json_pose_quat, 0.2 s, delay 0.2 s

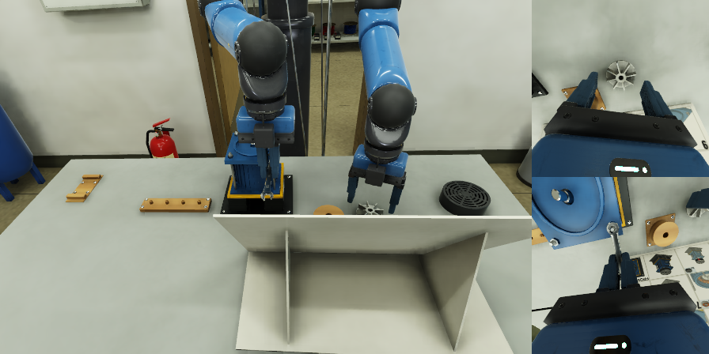R 567 -41 160, 0 0 -100, 6 100 0, 10. L 537 174 45, 0 0 -100, 40 92 0, 76. Camera 1042 -4 525, -78 -7 -63, -5 100 -6
{"right": {"position": [0.567, -0.041, 0.160], "rotation": [0.001, 0.031, 1.000, 0.000], "gripper": 0.010}, "left": {"position": [0.537, 0.174, 0.045], "rotation": [0.000, 0.205, 0.979, 0.000], "gripper": 0.076}}

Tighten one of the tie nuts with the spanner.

{"right": {"position": [0.566, -0.046, 0.160], "rotation": [0.000, 0.068, 0.998, 0.001], "gripper": 0.007}, "left": {"position": [0.536, 0.174, 0.046]}}
